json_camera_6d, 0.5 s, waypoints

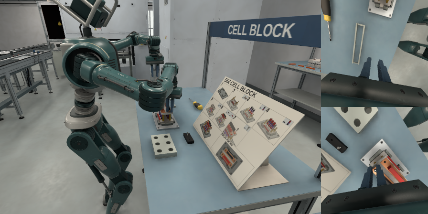R 49 13 900, 0 91 42, -94 -14 31, 12. L -37 -210 1137, 1 91 42, -98 8 -16, 20. Base. Camera 484, -1 -91 -42
{"right": {"position": [0.049, 0.013, 0.900], "rotation": [-0.337, 0.394, -0.855, -0.942, -0.137, 0.308], "gripper": 0.012}, "left": {"position": [-0.037, -0.210, 1.137], "rotation": [0.184, 0.409, -0.894, -0.983, 0.082, -0.165], "gripper": 0.020}, "base": [0.000, 0.000, 0.000]}

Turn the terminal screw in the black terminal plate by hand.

{"right": {"position": [0.053, 0.013, 0.901], "rotation": [0.741, 0.275, -0.612, -0.671, 0.311, -0.673], "gripper": 0.012}, "left": {"position": [-0.037, -0.210, 1.137], "rotation": [0.183, 0.408, -0.894, -0.983, 0.081, -0.164], "gripper": 0.020}, "base": [0.000, 0.000, 0.000]}
